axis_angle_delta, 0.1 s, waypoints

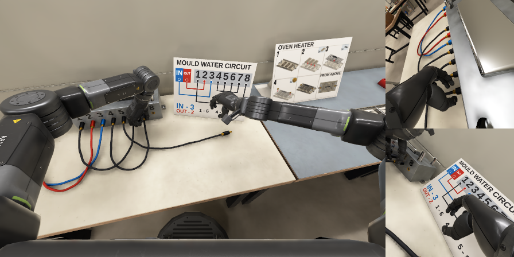R 542 -108 103, 29 17 -94, 80 49 34, 34, tips 14 23 125, 24 71 125, 6 72 125, -10 40 66, -21 39 60. L 527 230 57, 14 -15 -98, 49 -85 20, 27, tips 15 -25 124, 24 -67 126, 6 -68 125, -10 -40 66, -21 -39 60. Base. Head 0 52. Camera 70 0 589, 61 0 -79, 0 -100 0

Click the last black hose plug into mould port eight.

right position: 0.0 0.0 -0.1; gripper: 3.4; thumb: 0.0 0.0 0.0; index: 0.0 0.0 0.0; middle: 0.0 0.0 0.1; ring: 0.0 0.0 0.0; little: 0.0 0.0 0.0
left position: 0.2 0.0 0.5; thumb: 0.0 0.0 0.0; index: 0.0 0.0 0.0; middle: 0.0 0.0 0.0; little: -0.1 0.0 -0.1
base: 0.0 0.0 0.0
head: 0.4 -0.5
